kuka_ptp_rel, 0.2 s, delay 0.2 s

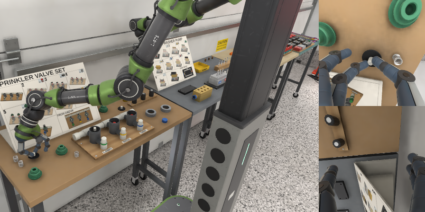R joints 0 49 27 0 -116 0, 643 -223 171, 0 0 -100, 100 0 0, 126, tips 0 -75 146, 12 74 147, -12 74 147. L joints 40 15 62 -31 -56 -115, 443 571 38, 6 -9 -99, -3 100 -9, 20, tips 0 8 145, 12 -45 147, -12 -13 148. Torso joints 840. Camera -433 893 792, 55 -67 -50, -73 -67 11

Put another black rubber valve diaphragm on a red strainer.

R: PTP_REL {A1 0.01, A2 -0.08, A3 0.16, A4 0.00, A5 -0.08, A6 -0.02}
L: PTP_REL {A1 -0.17, A2 -0.92, A3 2.35, A4 0.41, A5 -1.31, A6 -0.68}
L: GRIP(5.7)
